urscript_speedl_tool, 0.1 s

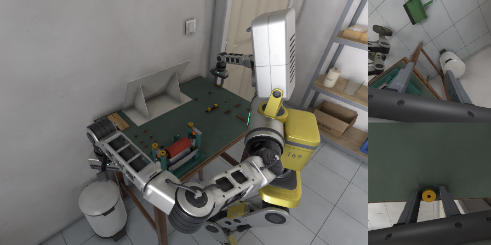R 267 782 1347, 1 100 1, -78 0 62, 38. L -205 585 399, -1 100 0, -99 -1 12, 60. Base. Camera 805, 1 65 76, 100 -2 0

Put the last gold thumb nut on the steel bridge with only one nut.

speedl(in_tool([-0.005, 0.007, 0.002, 0.00, 0.00, 0.00]), a=5) # right
rq_move(255) # right
speedl(in_tool([0.000, 0.000, 0.000, 0.00, 0.00, 0.00]), a=5) # left
rq_move(115) # left
set_base([0.000, 0.000, 0.00])
